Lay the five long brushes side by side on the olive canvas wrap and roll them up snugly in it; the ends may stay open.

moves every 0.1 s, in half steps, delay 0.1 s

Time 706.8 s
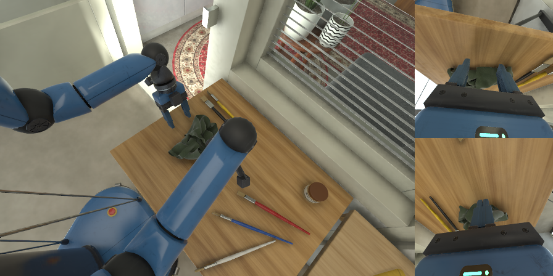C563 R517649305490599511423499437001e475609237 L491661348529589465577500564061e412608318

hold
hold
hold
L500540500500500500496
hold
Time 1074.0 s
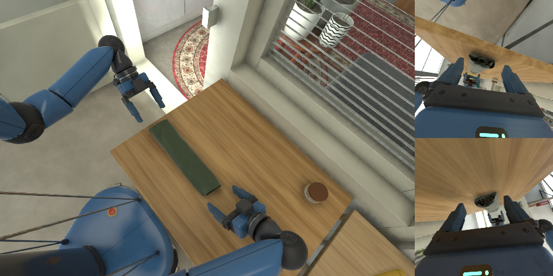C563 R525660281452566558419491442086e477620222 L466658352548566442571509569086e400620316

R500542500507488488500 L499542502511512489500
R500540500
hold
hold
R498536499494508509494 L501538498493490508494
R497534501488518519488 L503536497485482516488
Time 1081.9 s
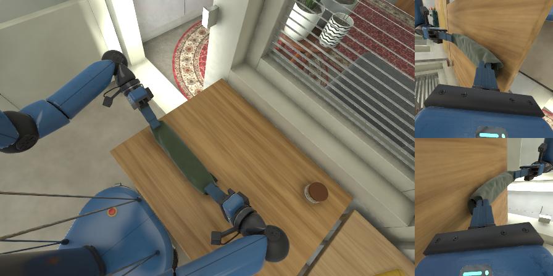C563 R514658288447554565465416541002e472621222 L471658340553555436465584542001e397621311

R488536491 L491536490
R488536491 L491536490
R488536491 L490536492
R490538492 L488536491
R490540492 L490538494
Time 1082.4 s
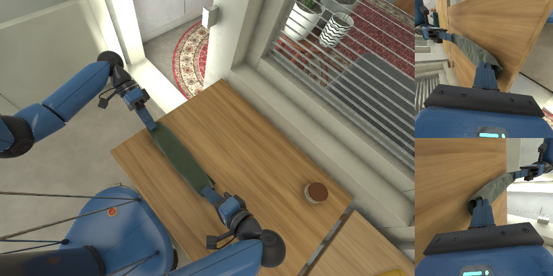C563 R511657286447554565465416541002e468621220 L468657338553555435465584542001e396621308

R492540493 L493538495
R493540495 L493538495
R493538495 L493538495
R495538496 L495540496
R497538497 L497540497
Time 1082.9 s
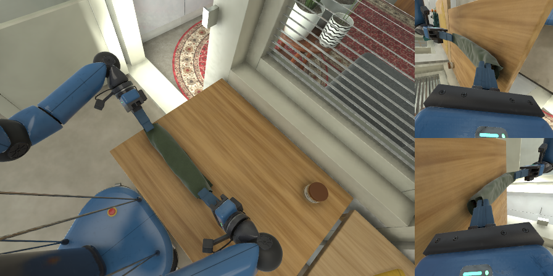C563 R509657284447554565465416541002e466622219 L467656337553555435465584542001e394622306

R497540497 L497540497
R497540497
L498538499
hold
hold
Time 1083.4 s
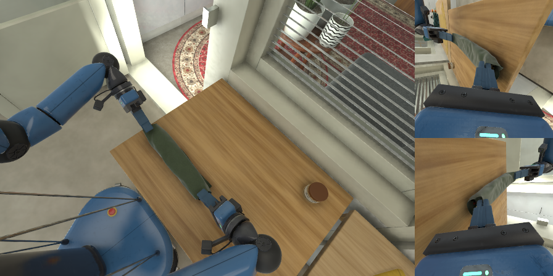C563 R508657283447554565465416541002e465622219 L466656336553555435465584542001e394622305

hold
hold
L500540500
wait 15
R497542497 L496542499
R495546496 L495544496
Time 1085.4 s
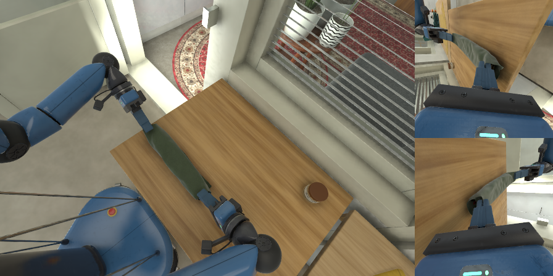C563 R508657283447554565465416541002e465622219 L466656336553555435465584542001e394622305

R493548495 L493548495
R491550494 L492550493
R491550496 L494550493
R494546500500500500515 L496550494500500500514
R496540500500500500508 L498542495500500500508
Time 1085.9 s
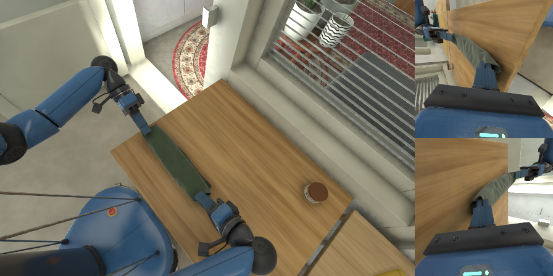C563 R506659282447554565465416541002e463622218 L464659335553555435465584542001e393622304

R497534503500500500512 L502534494500500500512
hold
R500536500 L501536498
R505538493 L496538505
R513538488500500500509 L490540513500500500509
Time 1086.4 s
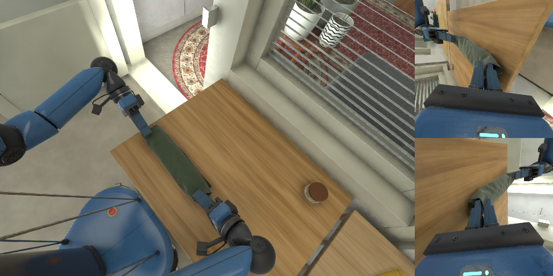C563 R506658283447554565465416541009e463622218 L464658334553555435465584542009e392622303

R518538486 L490538520
R522538487500500500506 L495538524500500500515
R523538496 L505538526
R522538504 L514538525
R518542509 L517542517
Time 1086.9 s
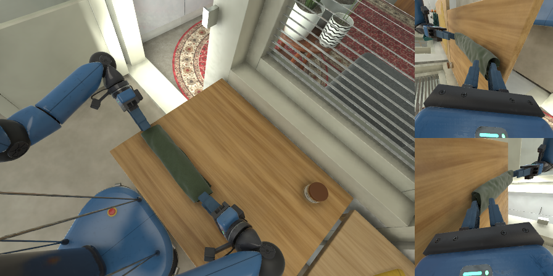C563 R510658280447554566465416541024e467622219 L463658339553555435465584542024e394622306

R513544511 L516544513
R508542507 L510544506
R503540503
hold
hold
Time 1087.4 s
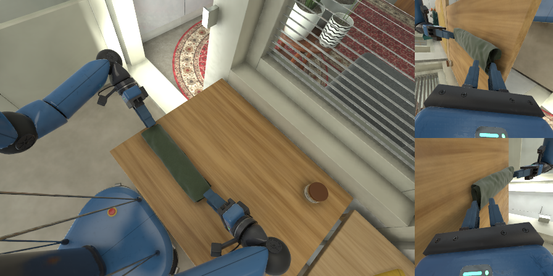C563 R514658282447554565465416541024e470621220 L467659342553555435465584542024e396621310

hold
hold
hold
hold
hold
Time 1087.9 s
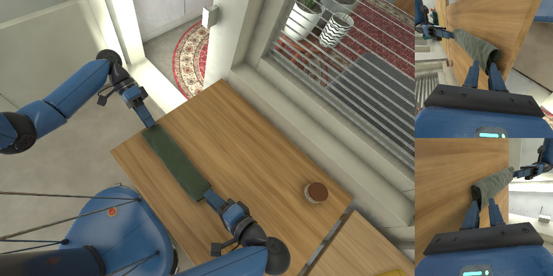C563 R514659282447554565465416541024e470621220 L467659342553555435465584542024e396621310

R503538499506492490503 L499536502509508493503
R505534498513484479497 L500534506517516483497
R506534500514482475500 L502534507521520480500
R508534501514480475493 L502532507521520480496
R508532501516480476500 L502530507521520480500
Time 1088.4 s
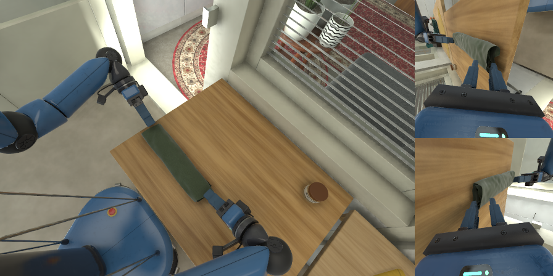C563 R515658282448556564452418531025e470621220 L467658343552556436478581554027e397621311

R508532501516480476500 L501532509523520481500
R508532501516480476500 L503532508523520481500
R508532501514480475500 L504530506521520480497
R509532504514480475500 L505530509520520482500
R509532504516480476496 L507532509520520482500
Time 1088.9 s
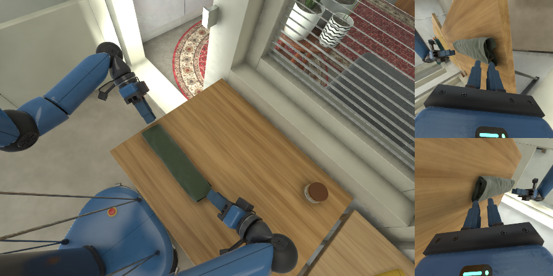C563 R517656282448559562430429508020e472621221 L467655345551559438504570571017e397621312

R509534504516480476500 L508534507521520480500
R509536506513480477495 L509536506520520482497
R507536509511480477500 L514536503521522485507
R506538513511480477500 L516536502521522485500
R504536517511478477500 L520534499521520485500
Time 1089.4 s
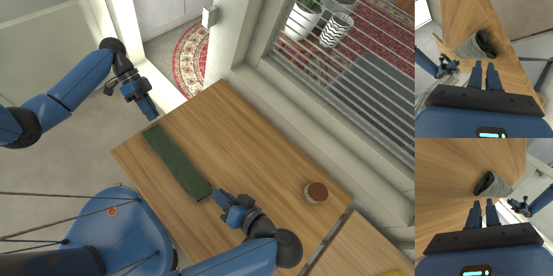C563 R519655284450562561416447485015e474621222 L470654347549563440530553580014e399621313

R503536520510478476497 L521536495521520485497
R501536524510478476507 L524536492523522485500
R499538525510478476500 L528536489523522485506
R495538528511478477500 L529536486521522485500
R492536531511478477500 L531536482520522487500
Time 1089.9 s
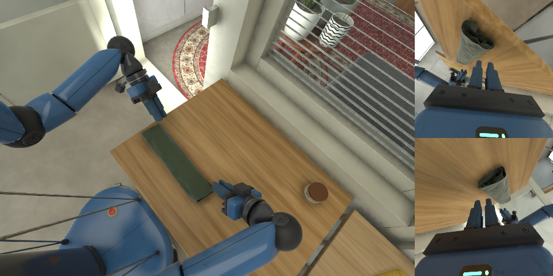C563 R520654290453568556412470462012e475620224 L477653345547568444553529580010e401620314

R490536531509478478500 L529536481520522487500
R491538529509478478497 L526538482520524487500
R490540524509476478500 L524540482520524487500
R489542522506478479500 L523542481520522488503
R489544522497486481505 L521544480517514500500
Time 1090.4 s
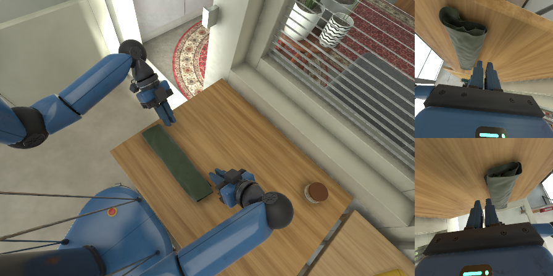C563 R518654297456573553419493442012e475620226 L484652340544573448572507569010e403620313

R487546521487494484507 L523546481517506511497
R487548521482498486500 L523548481517502517500
R487552521478498489500 L520550482516502519500
R488552519478498489500 L517552483516500519500
R488554515479500487500 L515554484516500519500
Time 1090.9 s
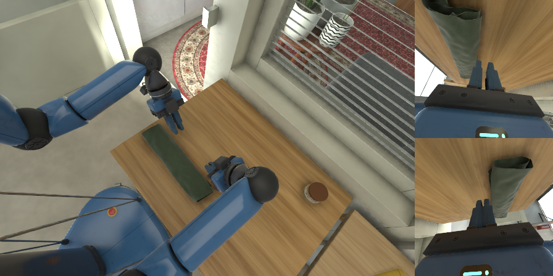C563 R515656303463584540423497436005e475620230 L490654334532584457577503564007e408619312

R489554511477500487500 L514552486514502518500
R492552510477498489495 L511550487516502519495
R495552507478498489500 L506552490516502519500
R496552505479498487500 L505552493516502519500
R497552503477498487500 L504552495516502519500
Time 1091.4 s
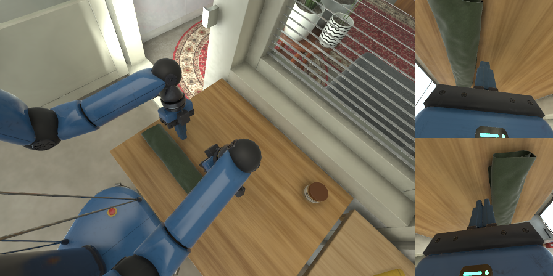C563 R513660307473594521423492436005e476618236 L494658331515594471577507564000e414618312

R497552503477498487500 L504550495516502519500
R497552503479498487500 L501550496516502519500
R497552501478498489500 L501552498516502519500
R498552499478496489500 L501552498514502518500
R499550502482496491500 L501552498511504515500
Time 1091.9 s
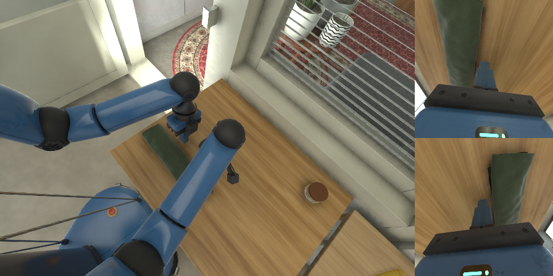C563 R512663307484599500423487437000e476617242 L495661329497599486576512564000e421616311

R499548502491498494500 L501550498508502507500
R500546500 L499548497
R499546497 L498548499
R498546499500500500500 L498548499500500500500
R498544499
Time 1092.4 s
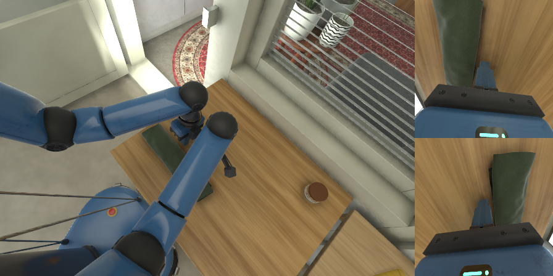C563 R512666307489599491424486437000e476616245 L495664329490599492576513563000e424615310

hold
hold
hold
L499540497
R498540499
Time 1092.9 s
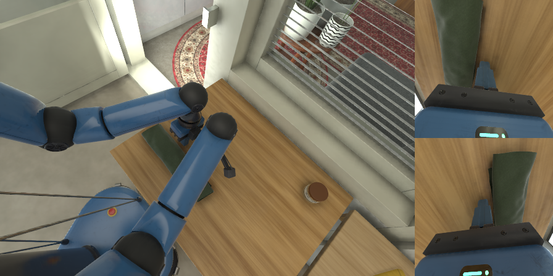C563 R512666307489599491424486437000e476616245 L495665329490599492576513563000e424615310

R496542499 L496542499
R497542497 L494544498
R497542497 L495544496
R495540496 L496542494
R493540495 L494542493
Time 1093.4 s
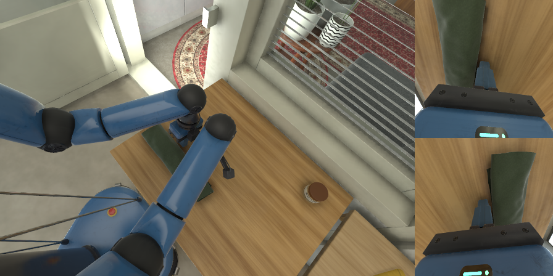C563 R511667307489599491424486437000e476616244 L494666328490599492576513563000e423615310

R491540494 L491540494
R490540494 L491540494
R492540493 L492540493
R492540493 L490540492
R492540493 L490540492
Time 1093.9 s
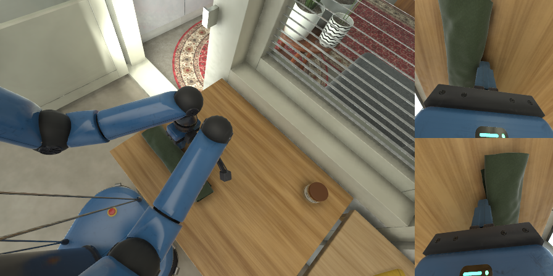C563 R509667305489599491424486437000e474617242 L492666326490599492576513563000e421616309

R492540493 L491540490
R492540493 L493540491
R493540495 L494540493
R495540496 L495540496
R495538496 L495540496
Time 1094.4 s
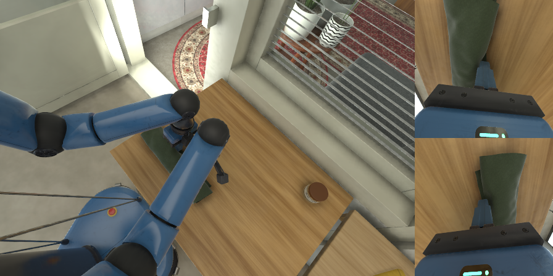C563 R507667304489599491424486437000e473618240 L490666324490599492576513563000e419617308

R495538496
R495540496 L496540499
R497540497 L496538499
hold
hold
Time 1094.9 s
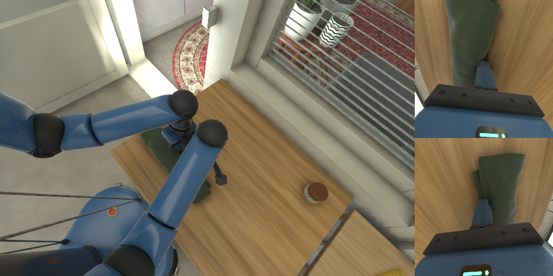C563 R506667303489599491424486437000e472618239 L489666324490599492576513563000e418618308

hold
R498540499 L499540497
R497540497 L497540497
R497540497 L496540499
R495540496 L496540499
R493540495 L495538496
R493540495 L493538495
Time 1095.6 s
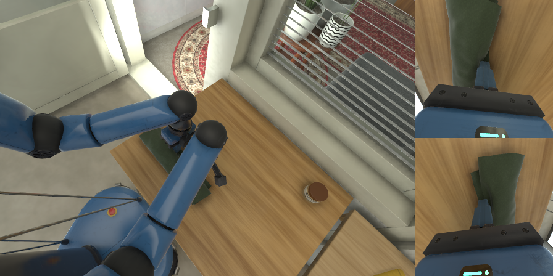C563 R505667302489599491424486437000e472618239 L488666323490599492576513563000e417618307

R493540495 L491540494
R495540496 L492540493
R495540496 L494540493
R495540496 L495540496
R495540496
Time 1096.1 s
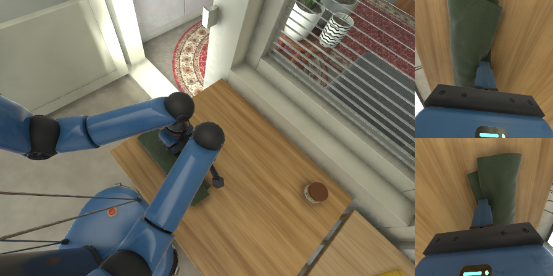C563 R504667301489599491424486437000e471619237 L487666322490599492576513563000e415618307

L499540497
hold
L498538499
hold
hold
L500540500
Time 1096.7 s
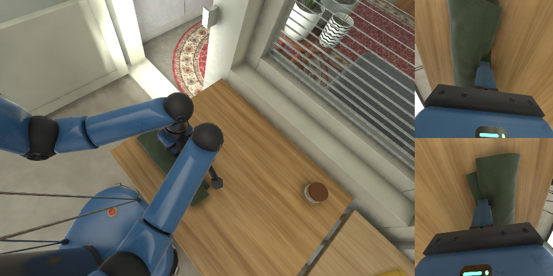C563 R503667300489599491424486437000e470619237 L486666321490599492576513563000e414619306

hold
L500542500
R498542499
L498542499
R501542498
R500542500 L500542500
R498542499500500500514 L498542499500500500514
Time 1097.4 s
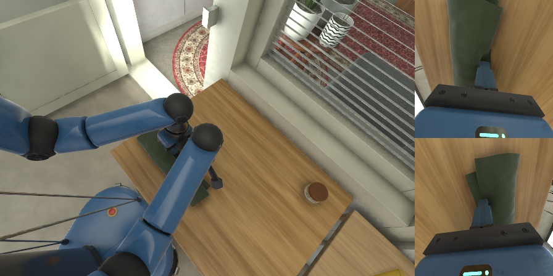C563 R503667300489599491424486437000e470619236 L486667321490599492576513563000e414619306

R496540499500500500507 L497542497500500500507
R497540497500500500509 L497542497500500500509
R497538497 L497542497
R497538497500500500508 L495542496500500500508
R497540497 L495542496
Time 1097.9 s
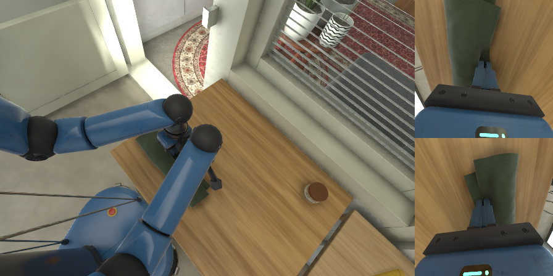C563 R502668300489599491424486437004e470619236 L486667321490599492576513563004e414619306

R497538497500500500503 L495542496500500500509
R496536499 L496542499
R496536499500500500504 L496540499499500502504
R497540497 L497540497
L497542497
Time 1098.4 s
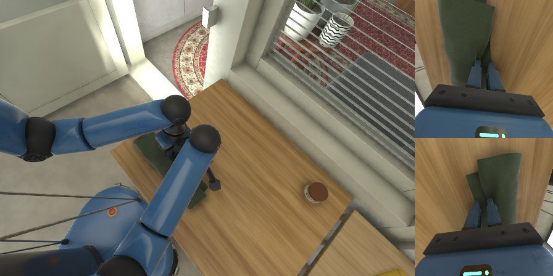C563 R501667299489599491424486437018e469619235 L485667320490599492576513563017e413619306

L496542499500500500500
R498542499
hold
hold
hold
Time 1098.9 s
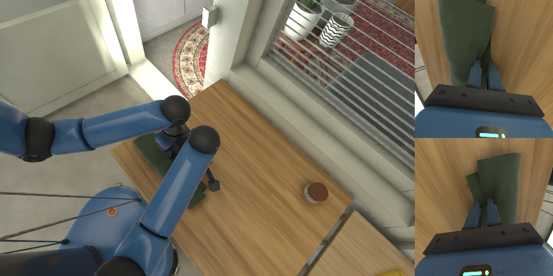C563 R501667299489599491424486437018e469620235 L484667320490599492576513563017e413619306

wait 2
R501542498500500500504 L498542499500500500504
R499542497
R497540497500500500509 L497542497499500502509
R495540496 L495540496
R495542496500500500504 L493540495500500500513
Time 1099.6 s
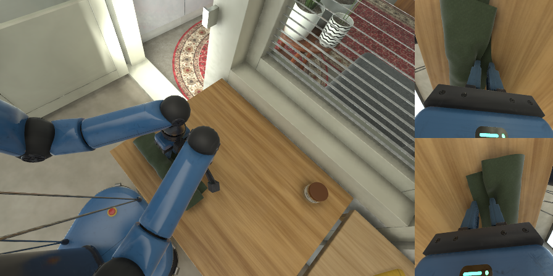C563 R501668298489599492424486437027e469620234 L484667319489599491576514563024e412619305

R495540496
L496540499
R498542499
L498542499
hold
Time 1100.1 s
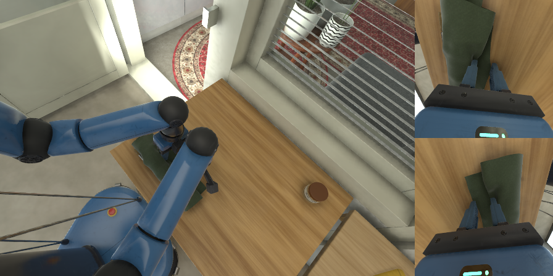C563 R500668298489599492424486437031e468620233 L483667319490599492576513563030e411619305

hold
hold
hold
hold
hold
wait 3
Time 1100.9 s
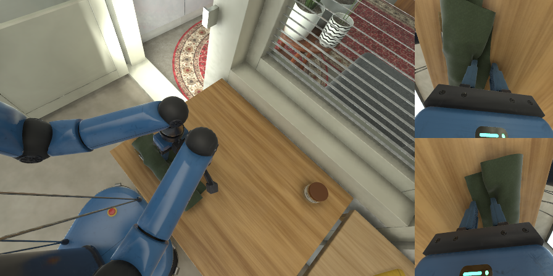C563 R500668298489599492424486437031e468620233 L483667319490599492576513563030e411619305

hold
hold
hold
hold
hold
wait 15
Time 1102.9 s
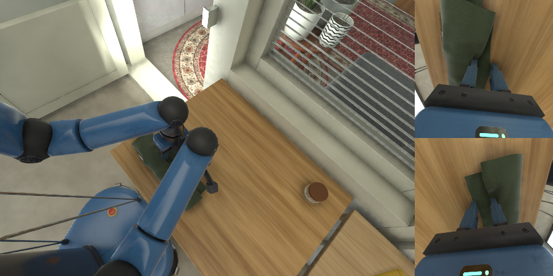C563 R500668298489599492424486437031e468620233 L483667319490599492576513563030e411619305

hold
hold
hold
hold
hold
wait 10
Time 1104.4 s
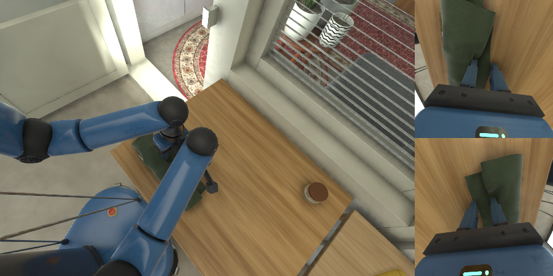C563 R500668298489599492424486437031e468620233 L483667319490599492576513563030e411619305

hold
hold
hold
hold
hold
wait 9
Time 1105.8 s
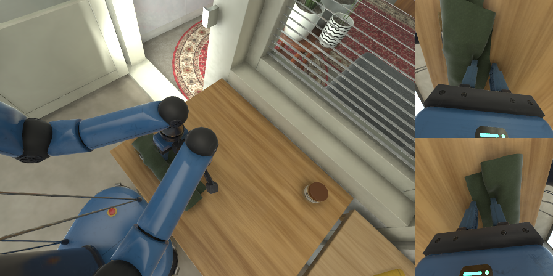C563 R500668298489599492424486437031e468620233 L483667319490599492576513563030e411619305

hold
hold
hold
hold
hold
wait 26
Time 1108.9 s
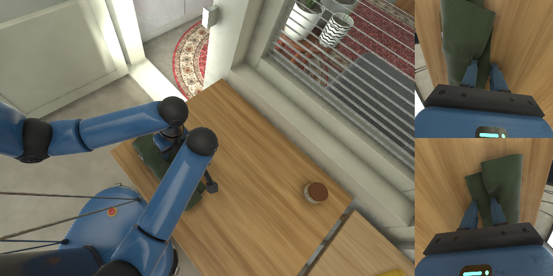C563 R500668298489599492424486437031e468620233 L483667319490599492576513563030e411619305

hold
hold
hold
hold
hold
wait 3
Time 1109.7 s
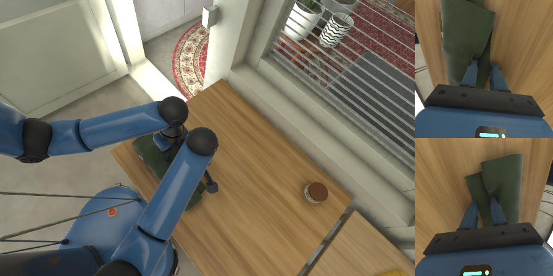C563 R500668298489599492424486437031e468620233 L483667319490599492576513563030e411619305

hold
hold
hold
hold
hold
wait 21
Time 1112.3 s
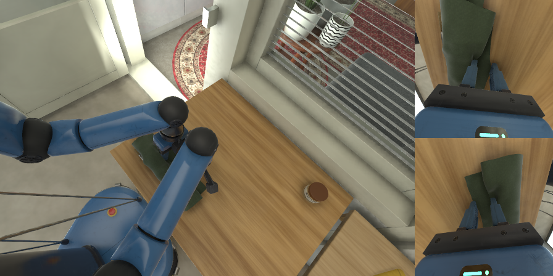C563 R500668298489599492424486437031e468620233 L483667319490599492576513563030e411619305

hold
hold
hold
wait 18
R500538500497500501497 L500538500499500502503
R502532501497500501491 L502532501499500502492
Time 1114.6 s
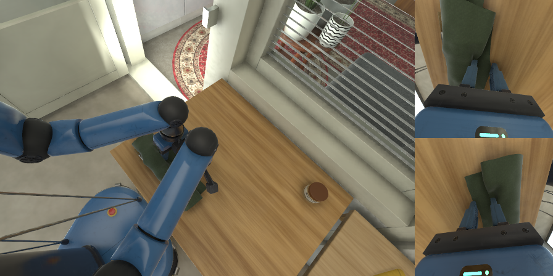C563 R500668298489599492424486437031e468620233 L483667319490599492576513563030e411619305

R504528501500500500500 L502528501
R504526501503500499500 L501526503501500498491
R500524500504500495500 L501524503504500495500
R500522500506500491500 L500522500507500492500
R498518499508500490500 L498518499508500490500
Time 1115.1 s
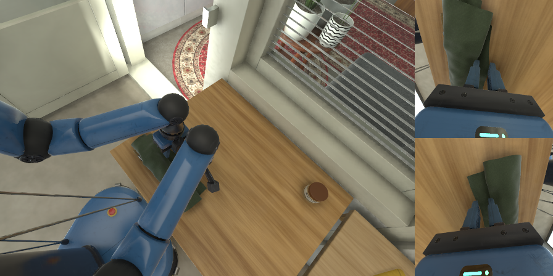C563 R501664298490599492424487437022e468620233 L483664319491599492576512563021e411619305

R494516498508500490503 L494516498508500490500
R490514494508500490500 L492512493508500490500
R485512488508500490500 L487514489507500492503
R482520485507500492500 L484518487507500492500
R481528484506500491496 L478526485507500492500
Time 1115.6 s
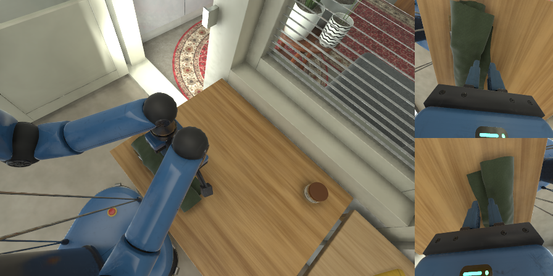C563 R499658297500600500423500436024e464621227 L482657318500600500577500564021e405621303

R478532480505500493500 L475532482505500493500
R475536477503500497500 L471536480502500494495
R472538478503500497500 L471538480501500496500
R473538481 L473538481503500499500
R477540482501500498500 L476540484503500499505
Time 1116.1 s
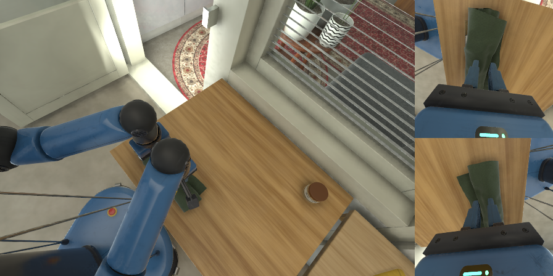C563 R492656291505600504423507436020e459622218 L474655313506600504577493564024e394622300

R481542482501500496500 L480542486503500497500
R484542485503500497500 L481544488
R485542488 L483542489501500496500
R487544490503500499500 L487542490501500496500
R490542492501500496500 L490542492501500496500
